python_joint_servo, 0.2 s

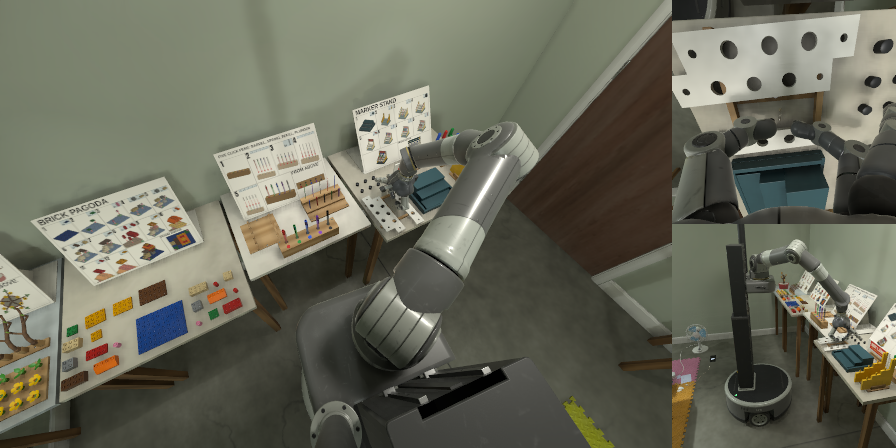R joints 61 71 36 86 -67 44 -13, 571 -350 821, 8 0 -100, 100 2 8, 16, tips 0 -21 158, 30 125 157, 0 19 160, -30 125 157. Torso joints 887. Base. Head -20 58. Camera 5 133 1741, 50 -18 -85, -34 -94 0
arm.servo_j([1.058, 1.235, 0.635, 1.495, -1.167, 0.776, -0.227])
arm.gripper.move(0.016)
arm.move_thumb(0.000, -0.021, 0.158)
arm.move_index(0.030, 0.125, 0.157)
arm.move_middle(0.000, 0.019, 0.160)
arm.move_ring(-0.030, 0.125, 0.157)
torso.move(0.887)
base.move(0.000, 0.000, 0.000)
head.move(-0.347, 1.013)

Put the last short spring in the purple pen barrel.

arm.servo_j([1.057, 1.239, 0.633, 1.493, -1.168, 0.773, -0.225])
arm.gripper.move(0.017)
arm.move_index(0.030, 0.124, 0.157)
arm.move_ring(-0.030, 0.124, 0.157)
